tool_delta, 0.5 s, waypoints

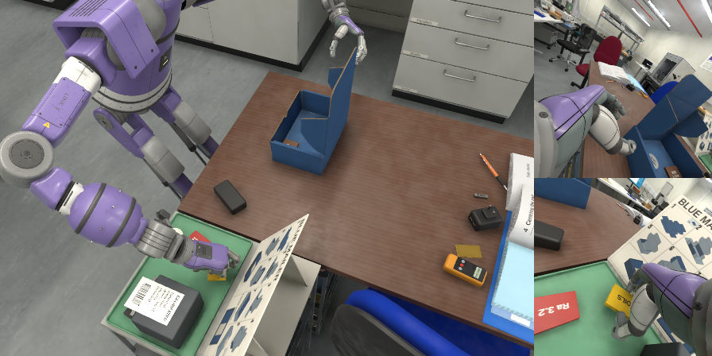R -167 1004 470, 0 100 -1, 100 0 6, 25, tips 16 20 106, 16 75 107, 6 45 64, -10 42 57. L 199 879 1113, -37 41 -83, -92 -1 40, 52, tips 15 -14 124, 21 -81 126, 4 -80 125, -12 -81 122. Base. Camera 1771, -3 80 60, 100 4 0

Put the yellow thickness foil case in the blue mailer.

R673557439508500514485t500503499i500497500m500500500r500499501 L500500500500500500499t500500500i500500500m500500500r500500500 B500500500
